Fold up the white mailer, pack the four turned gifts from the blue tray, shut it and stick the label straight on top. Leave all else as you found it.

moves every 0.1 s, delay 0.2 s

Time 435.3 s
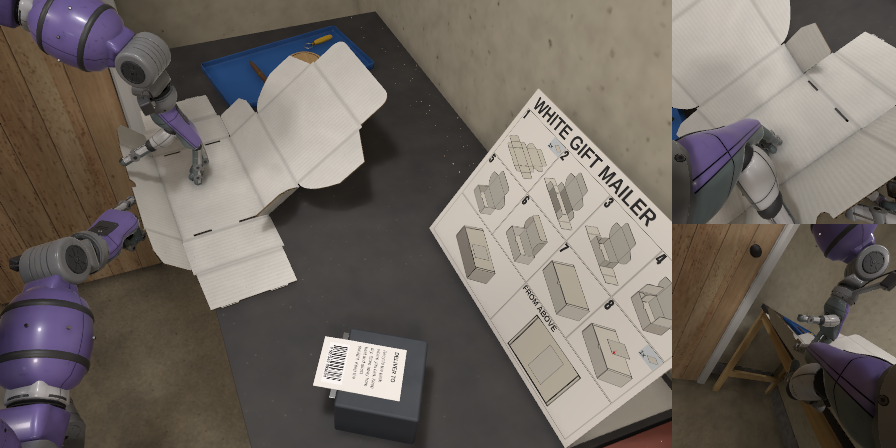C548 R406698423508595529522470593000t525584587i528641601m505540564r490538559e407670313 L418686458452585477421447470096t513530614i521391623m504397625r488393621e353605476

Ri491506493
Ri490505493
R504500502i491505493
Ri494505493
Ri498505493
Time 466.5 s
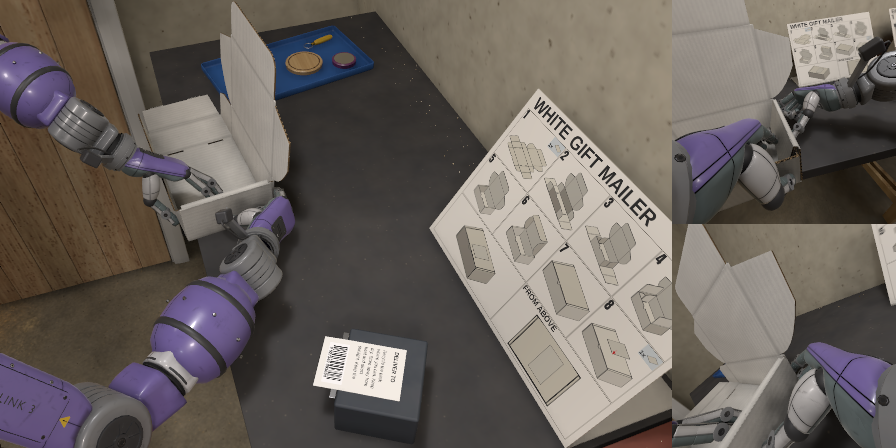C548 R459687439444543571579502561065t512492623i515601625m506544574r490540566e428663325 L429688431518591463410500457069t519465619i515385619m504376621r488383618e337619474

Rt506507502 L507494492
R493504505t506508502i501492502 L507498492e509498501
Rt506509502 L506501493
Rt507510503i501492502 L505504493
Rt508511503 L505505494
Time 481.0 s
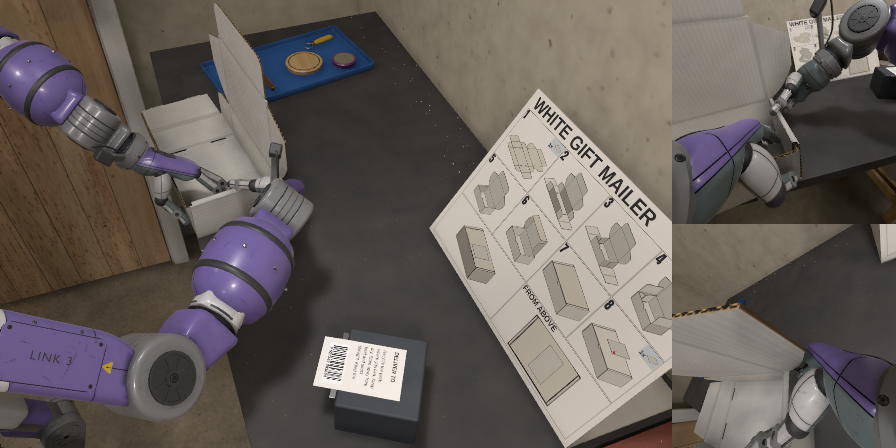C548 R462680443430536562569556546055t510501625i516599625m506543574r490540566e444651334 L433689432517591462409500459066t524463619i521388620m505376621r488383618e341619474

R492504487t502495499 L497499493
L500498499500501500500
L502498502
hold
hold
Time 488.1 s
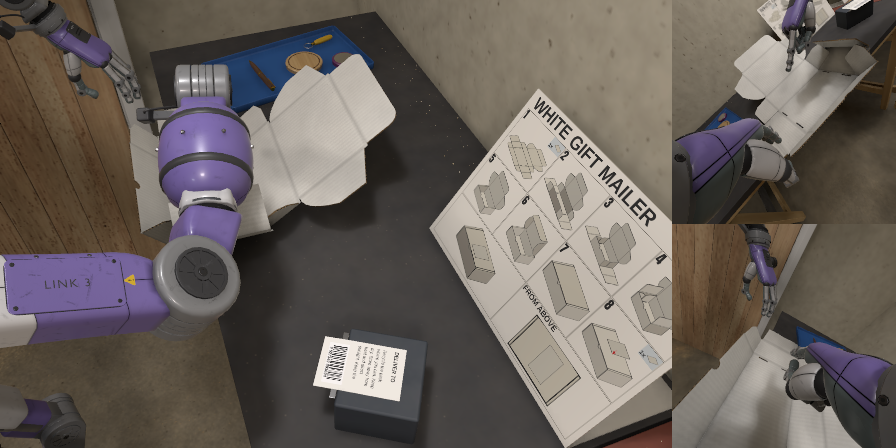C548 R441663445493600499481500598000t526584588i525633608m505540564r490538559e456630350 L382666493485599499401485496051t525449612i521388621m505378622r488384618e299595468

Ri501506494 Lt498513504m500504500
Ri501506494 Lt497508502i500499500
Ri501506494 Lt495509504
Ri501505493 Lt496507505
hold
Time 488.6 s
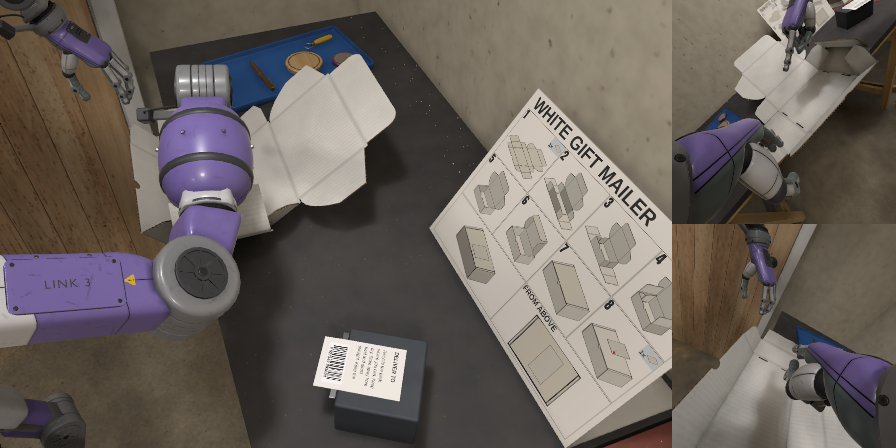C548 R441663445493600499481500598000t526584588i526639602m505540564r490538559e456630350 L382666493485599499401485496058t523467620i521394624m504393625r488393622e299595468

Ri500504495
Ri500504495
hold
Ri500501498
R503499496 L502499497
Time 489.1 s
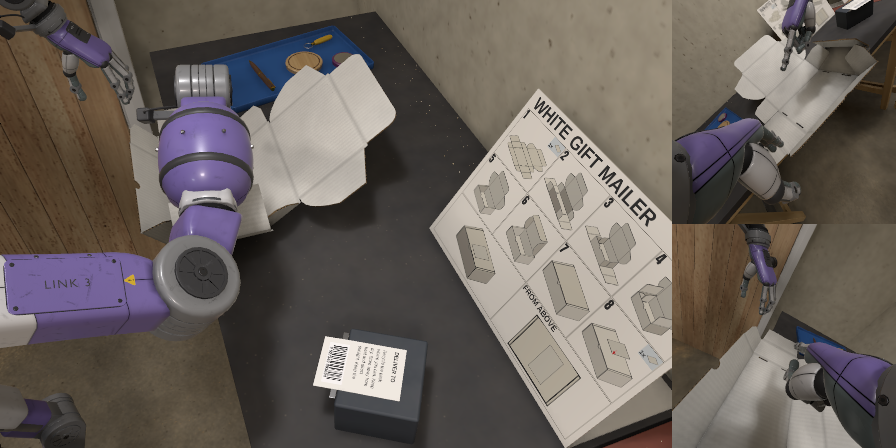C548 R441663445493600499481500598000t526584588i527644596m505540564r490538559e456630350 L382666493485599499401485496065t519474625i521395624m504393625r488393622e299595468

R516496483501499499500 L508497486500498500500
R530493469i500503497 L515495474499495500500
R536491460501498499500 L520494467499494499500
R535491459501498499500i500502497 L521494465499494499500
R535491459501498499500i500498502 L522494465498494499500
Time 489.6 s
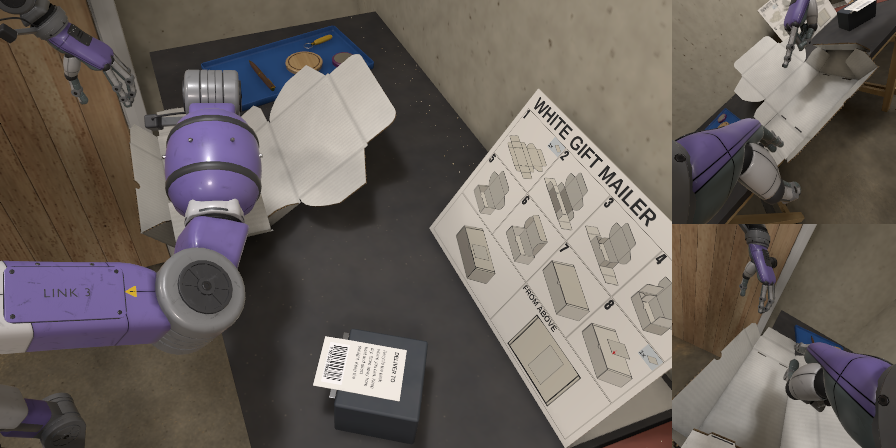C548 R447662439494600499480499598000t526584588i527643597m505540564r490538559e459629343 L384665487485599498401485493065t519474625i521395624m504393625r488393622e299595468

R535491460501498499500 L522495466498494499500
R536490460501498499500 L521498467498493498500
R537490459501498500500 L520502466498493498500e518500509
R537491459501498500500 L518508467498494499500
R536495460500498499500 L518513469499494499500
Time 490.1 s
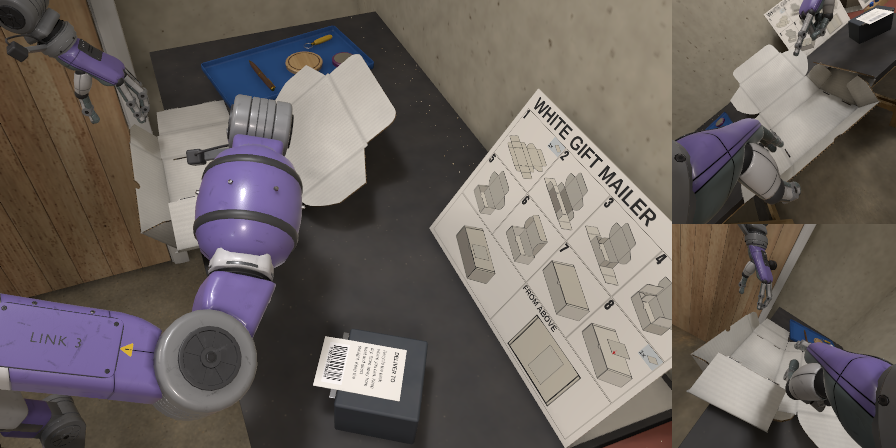C548 R465657418496600502477497597000t526584588i527643597m505540564r490538559e464627323 L395663470487599494402486483065t519474625i521395624m504393625r488393622e305596471

R532503466500498499500 L517519469498494499500
R529513474501498499500 L517519472499495499500
R523530486 L513520480499496499500
R518545496500499499500e495512502 L508522488
R514553501500499499500e494515508 L503525495
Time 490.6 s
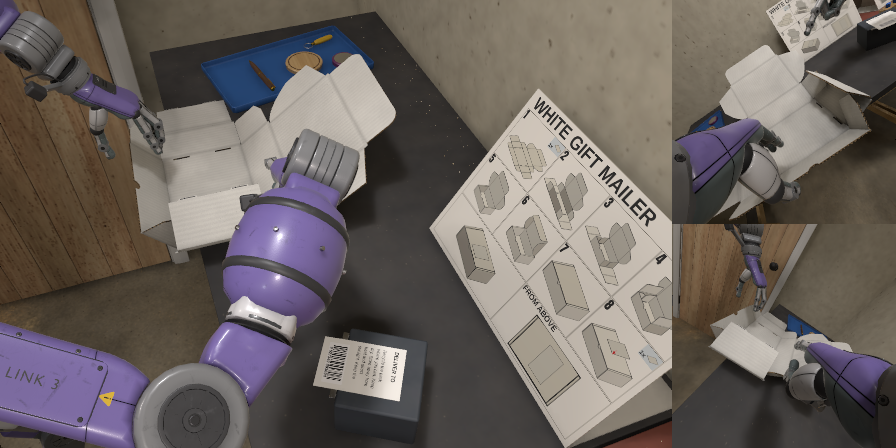C548 R482657399498600504473496596000t526584588i527643597m505540564r490538559e464624309 L404670453490599491405487473065t519474625i521395624m504393625r488393622e317598476

R513555502500499499500e493517511 L501527498
R512553501501499499500e492517513 L501527500
R510549501501499499500 L502527501
R506529501 L508521503
R502510501 L513516505
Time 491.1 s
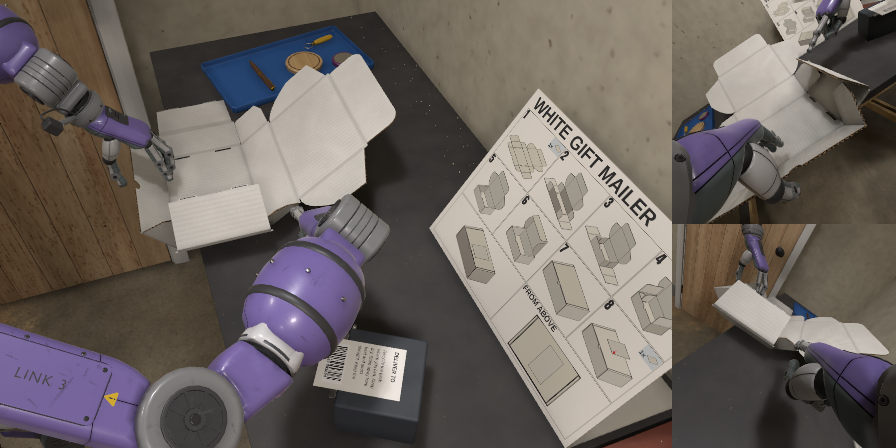C548 R490682399498600504471495596000t526584588i527643597m505540564r490538559e461632313 L407683450490599490405488471065t519474625i521395624m504393625r488393622e324604477

L517510506
L517508505e519502502
L514508504t500500499
L510510504t499500499
L504515502t499499499
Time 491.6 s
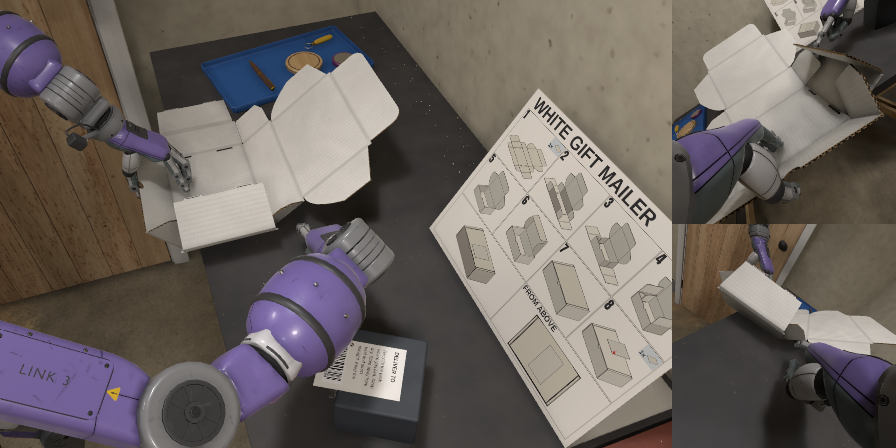C548 R491690399499600505470495595000t526584588i527643597m505540564r490538559e459635316 L413691452490599490405488471066t519475625i521395624m504393625r488393622e332607477

L502519501499499502500m500494500
R499501504 L500516501497499508500m500490500
R498501507 L499512501495500515500m500489500
R497501509 L500510501493500518500m500489500
R497501509 L500509501493500519500t501499500
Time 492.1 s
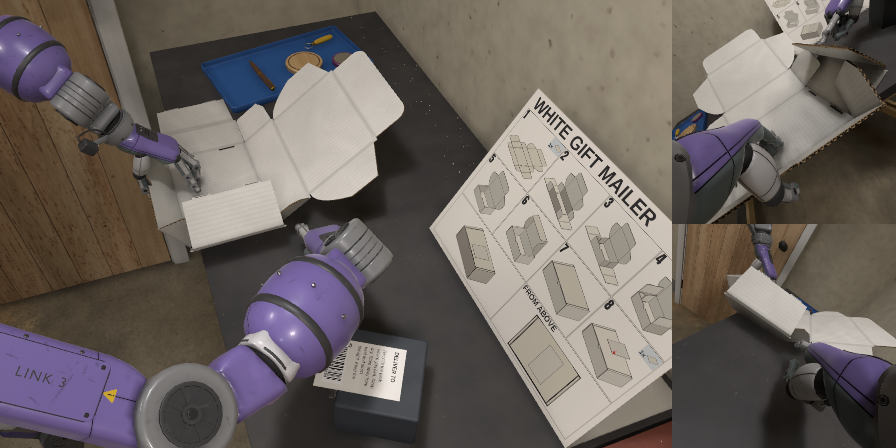C548 R491689399499600505471495595000t526584588i527643597m505540564r490538559e459635316 L417692453492599491405490470061t518475624i521395624m504402623r488393622e335608477

R497501508 L500509501492500520500i500499499m499487499r500501500
R497502508 L501508501492500521500
R497502508 L500508501491500520500
R497502508 L499508501491500520500i499505502m500498502r499498501
R497501508 L499509500492500521500i499508503m501501503r499499501e532498495
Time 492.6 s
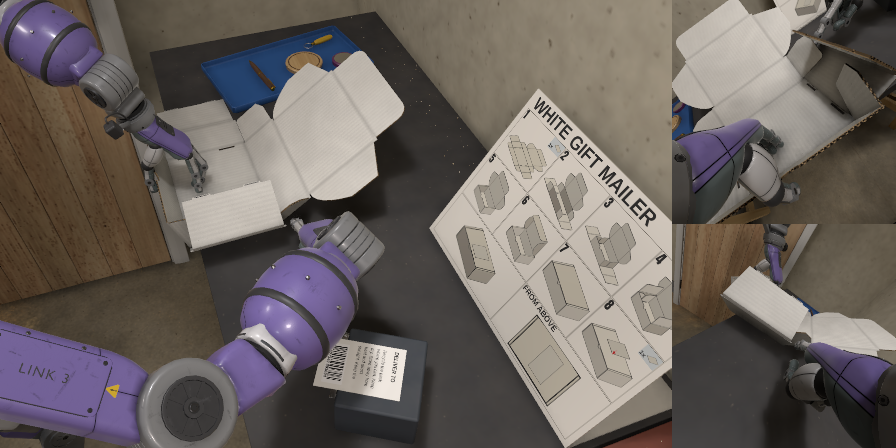C548 R489690402499600505471495595000t526584588i527643597m505540564r490538559e459635318 L419689454471595486410468471063t519475624i521396624m504399623r488394621e346605477

R497501507 L499509500493500520500m501503504r499500502
R498500505 Lr498499501
L492512497494499510500i500495498m502498502r498496500
L490513497i501492498m502492501r497491498
hold
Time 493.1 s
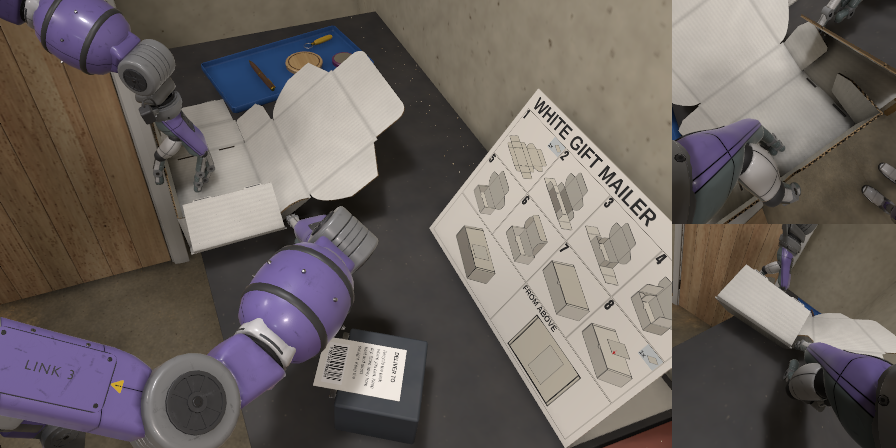C548 R487691405499600505471495595000t526584588i527643597m505540564r490538559e459636319 L422687455453586481418449474058t519475624i520403627m504402626r488399623e358602476

Li501493498m500489499r500493498
Lm501484497r499490497
R502501502 Li500496499m501481496r499487495
Li500495498r499485494
Li500495498m502481496r499485494
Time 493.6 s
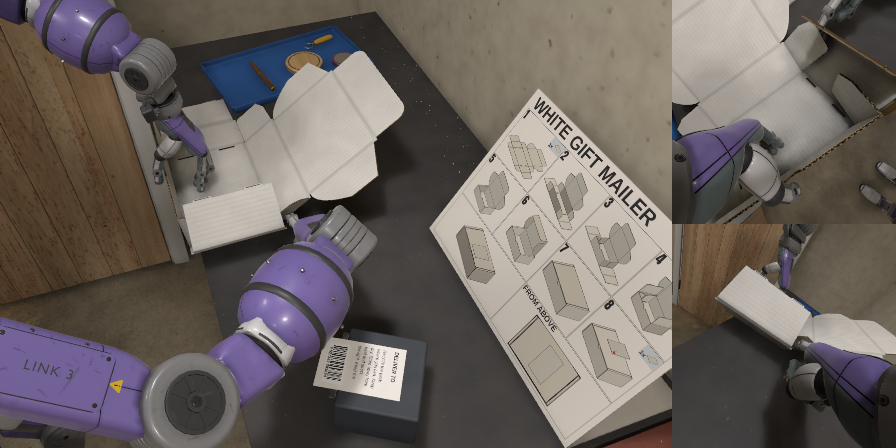C548 R487690405499600505471495595000t526584588i527643597m505540564r490538559e459636319 L421686454452586480419448474062t519475624i521396625m504399625r488396622e358602476

Lm502483496r499487496
hold
R502501502
Li500502501m500499503r499501502
R507500507499498500500 L494515499496501506500i500504502m500502504r499503503
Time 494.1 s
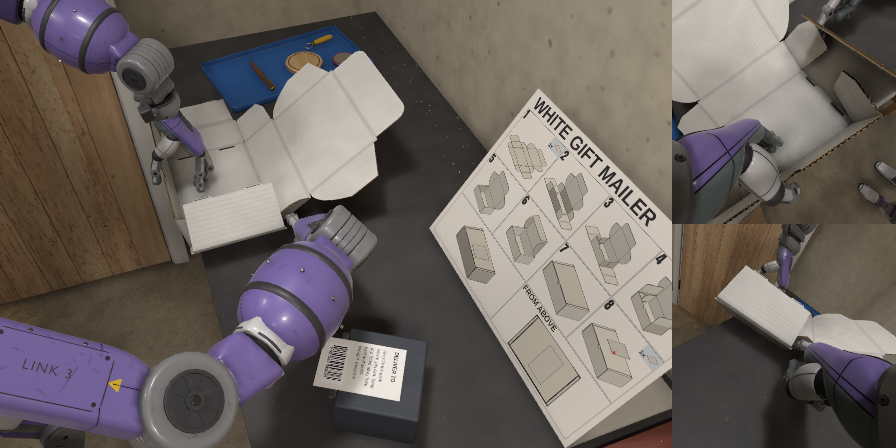C548 R487690405499600505471495595000t526584588i527643597m505540564r490538559e459636320 L420686454452585479419448473065t519475624i521393624m504396623r488392620e357602476

R516498514499495500500 L493515498496500504500m500504504r499504503
R513493518498495500500 L490516497496499504500m501500503r499500502
R500488517496498499500 L489516497497498503500i500498500m501494501r499495499
R491486517494500497500 L488516496497498503500i500497499m502488499r499490497
R489487520494500497500i500501499 L488516496497498503500
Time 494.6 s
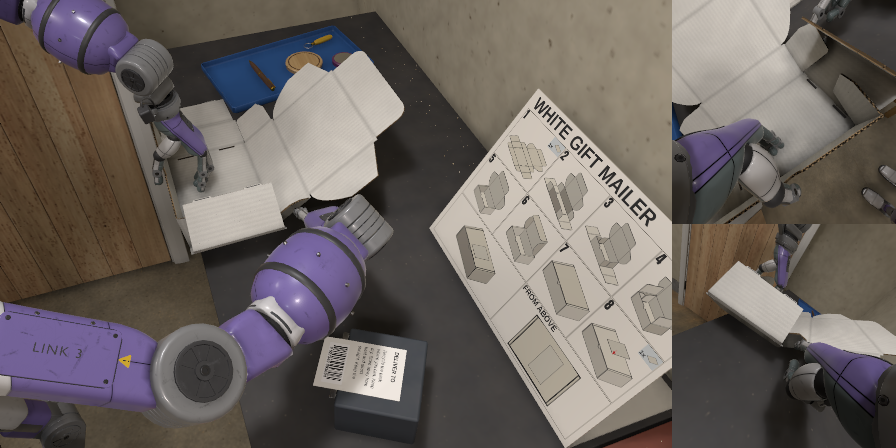C548 R491689409498600504466496594000t526584588i527643597m505540564r490538559e460634328 L422687454455587480417451473062t519477624i521397625m504401626r487398624e356602476

R493492523495500498500i501502498 L489516497496499503500m500491499r500495497
R497499525495500498500i501503496 L491516497497499503500m501487498r499494496
R500504525494500498500i501503496 L491516497497498503500m501485498r499493495
R502507524494500498500i501503496 L491516497497498503500m501486498r499493495
R503507518i500501497 L492515497497499503500r500496498
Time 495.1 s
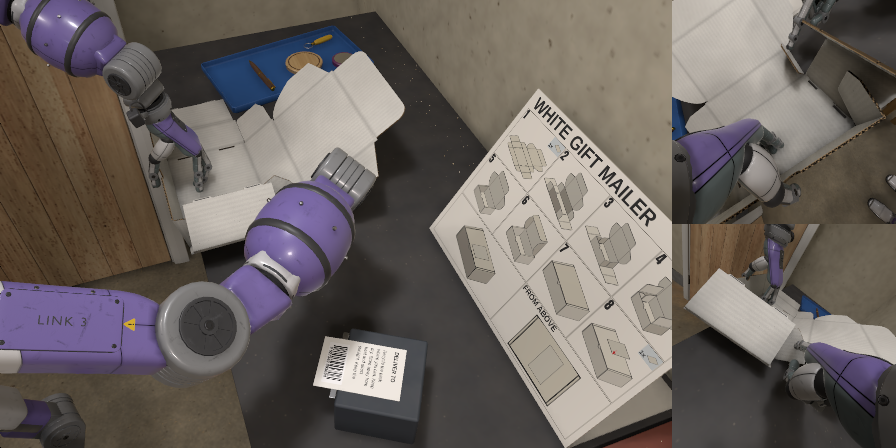C548 R487684419503600494466506594000t526584588i527643597m505540564r490538559e460630338 L420687454461590481415457470064t519476624i521397625m504398624r488394621e353602477

Ri499499500 Lm501488499r500503502
R501499494502500500500i497497504
R499494478505500502500i497496506
R503497466507500503500i497495507e509510451 Lm500499503r501507505
R510505460508501503500i498495506 Lm500501503
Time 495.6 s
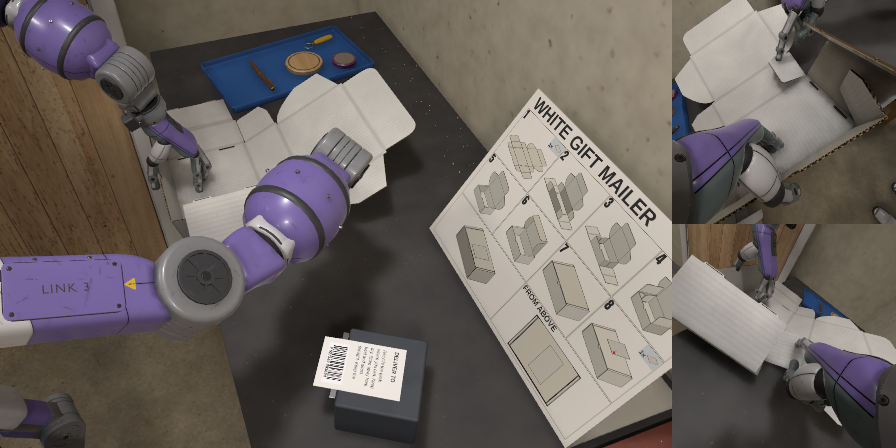C548 R487686425504599490466511593000t526584588i527645594m505540564r490538559e459628347 L420688453465592481414460468064t519476624i521397625m504397623r487387618e351603477

R517512455507502503500i501500500 Lm500502503
R521514451506502503500i502503497 Lt500498500m500498502r501511505
R516510463505505505500i502504496 Lm500495501r502514504
R508508481504509509500i501502497 Lm500490500r502516504
R500506499502512512500 L491515497
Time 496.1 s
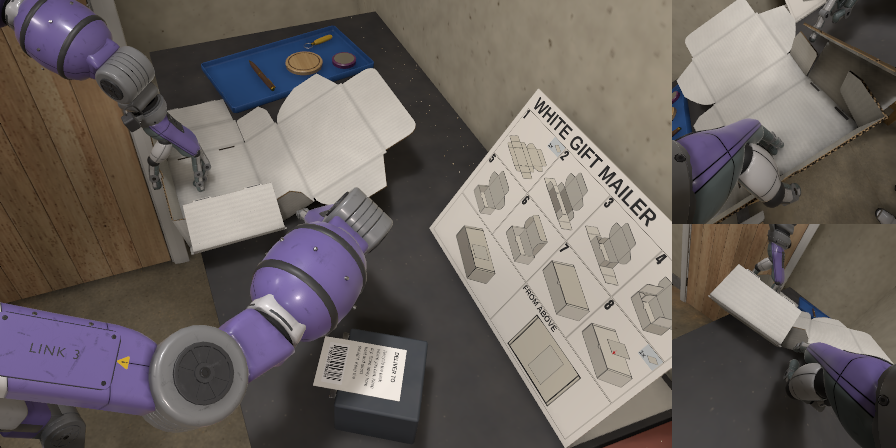C548 R492688404500600503467498594000t526584588i525641600m505540564r490538559e460633323 L420688454465592482414461468063t519476624i521396625m504400626r487390621e351603477

R496505507502513514500i501502497 Lm500491499r499497497
R495504509502514514500i501504494 Lm501487499r499489496
R495505508502514514500 Lt501498500m501486498
R495505509502514514500 Lm502487499r500495499
R495505510502514514500 Lr499494499
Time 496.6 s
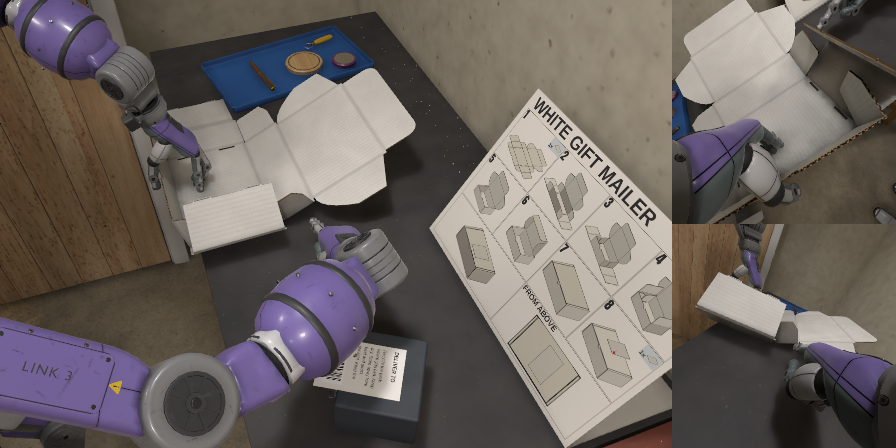C548 R492690401482598510488488599000t526584588i527642599m505540564r490538559e458636320 L420688453465592481414461468064t519476624i521396625m504399624r488397622e351603477

R495505510502514514500 Lm503490500r499494499
R495506509502514514500
R495504510502513514500
R494503512502513515500 Lt500498500m500498502r498498500
R494502513502513515500e496505500 Lm499499503r497497500
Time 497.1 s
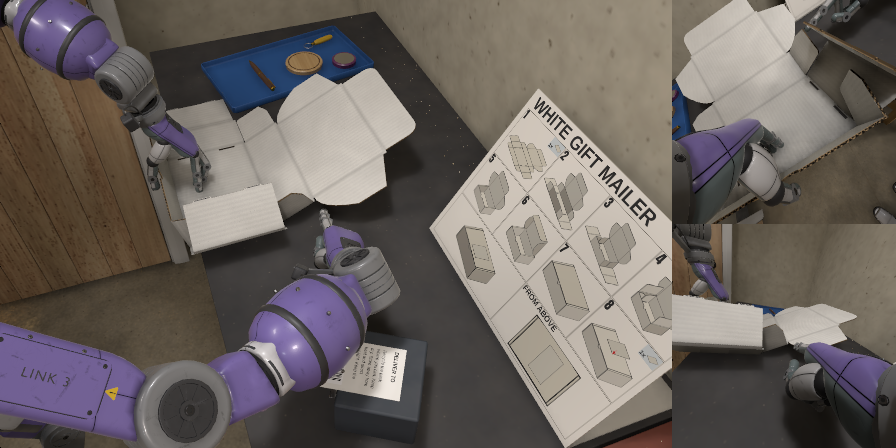C548 R488692406462590521517484597000t526584588i527643598m505540564r490538559e456640320 L420688453465592481414460468064t519476625i521396625m504397624r488394622e351603477

R494502513502513515500 Lm499501503r497496499
R494500514502513515500 Lm500500503r496493498
R493499515502513515500 L492514498m501499503r497491497
R493499515502513515500 Lm502498502r498488496
R493500514501513515500
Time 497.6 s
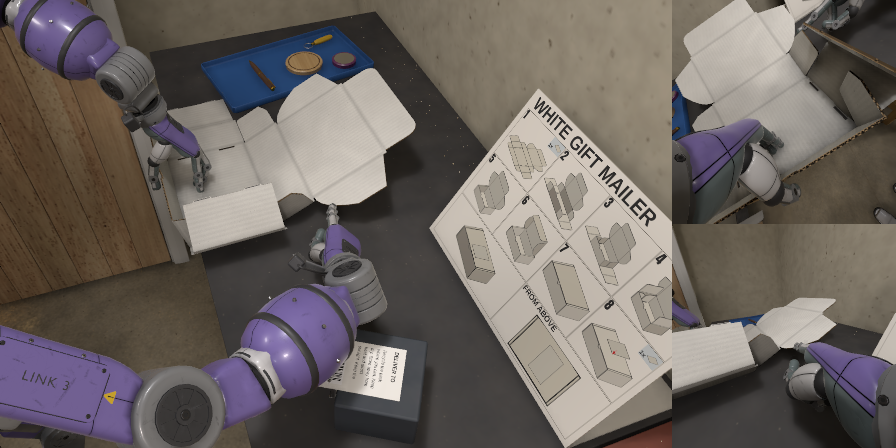C548 R484692412446577535542489590000t526584588i527643598m505540564r490538559e453643321 L420688453465592481414461468064t519476625i521396625m503399625r487396622e351603477

R493499515502513515500i500504495
R494500515502513515500i500505493
R495501511501510512500i500505493
R499500506i500505493
R500501502i500505493
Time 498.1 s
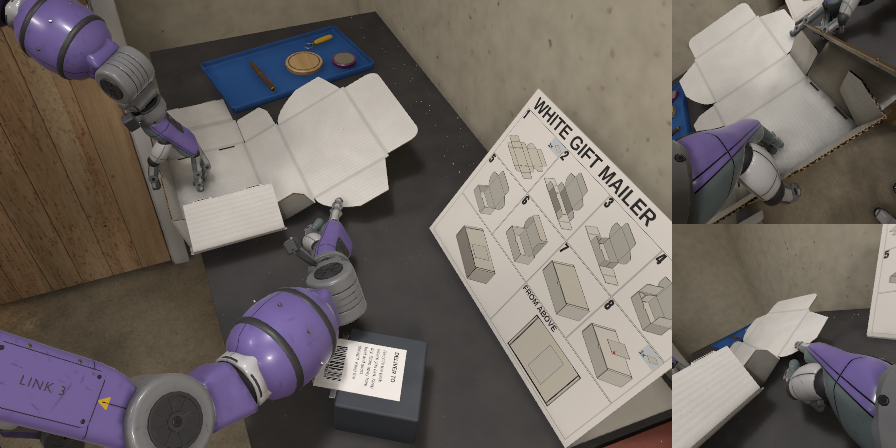C548 R480690420437559551563500577000t526584588i527646594m505540564r490538559e450647321 L420688453465592481414461468063t519476625i521396625m504399625r486390621e351603477

Ri500504493
R501501501500500500500i500498503
R501501501t500498503i499493509m500500502r500500502
Rt492459532i490458533m501503511r500501506
Rt488420537i488445534m501503510
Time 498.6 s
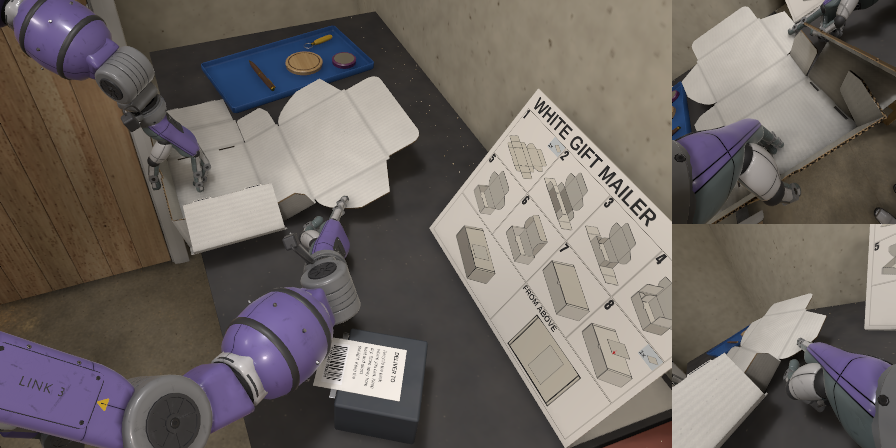C548 R480690421437556554566503575000t526584588i527650589m505540564r490538559e449648321 L420688453465592481414461468063t519476625i521396625m504399625r486390620e351603477

Rt490416528i493451524
Rt495439507i496486505r500501503
Rt499471497i499510497r500501502
Rt500488497i499516496
hold
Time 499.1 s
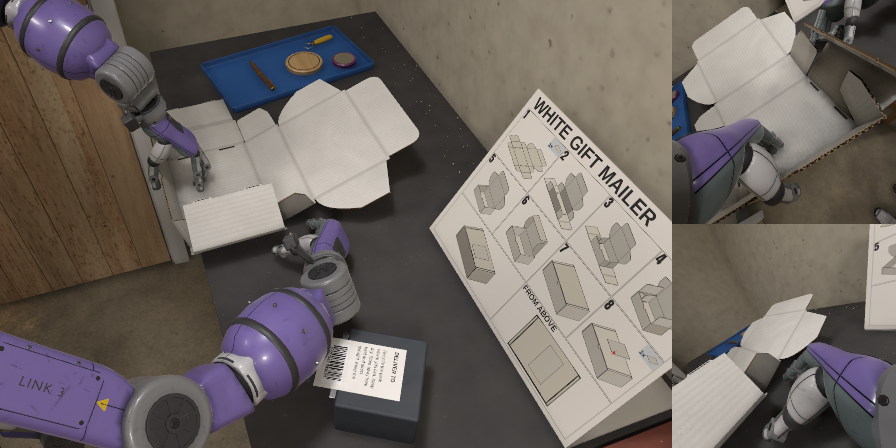C548 R480690421437556554566503575052t515500626i517589628m506543574r490539565e449648321 L420688453465592481414461468063t519476625i521396625m504399625r486390620e351603477

Ri500506498
hold
hold
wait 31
Re496503502
Re491509505
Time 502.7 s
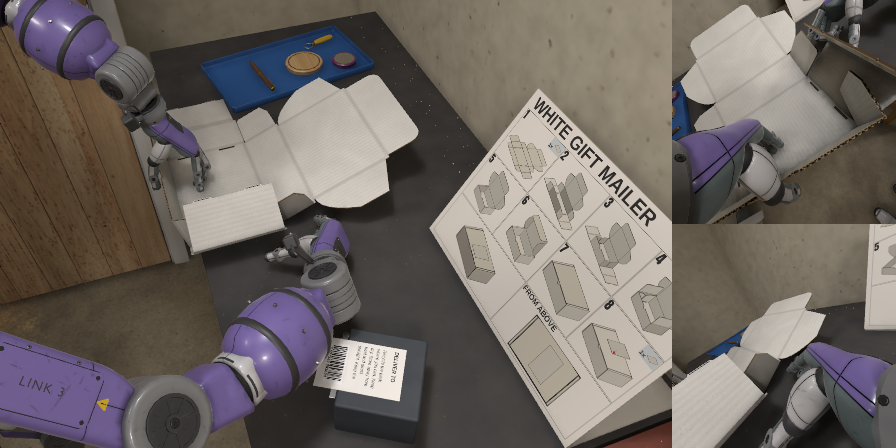C548 R480690421437556554566503575071t515488623i515604624m506543574r490540566e449648321 L420688453465592481414461468063t519476625i521396625m504399625r486390620e351603477

Re486513509
Re485513510
Re485512512
Re485511513
Re484511515
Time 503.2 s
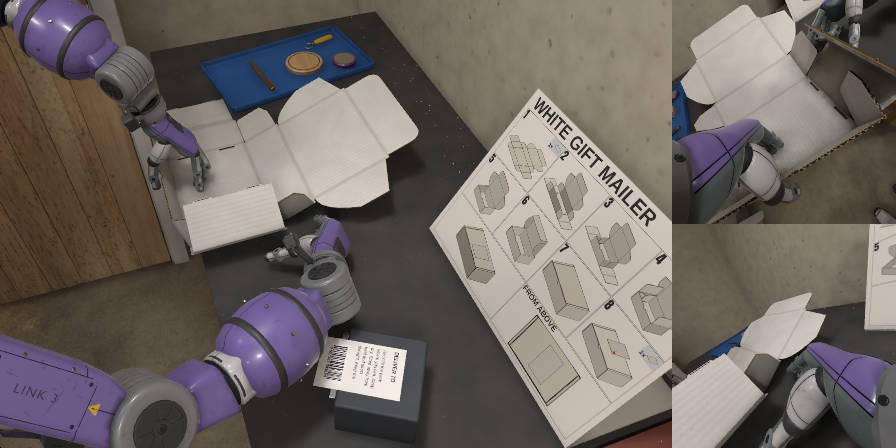C548 R480690421437556554566503575071t515488623i515604624m506543574r490540566e445652324 L420688453465592481414461468063t519476625i521396625m504398625r486389620e351603477

Re486508514
hold
hold
hold
hold
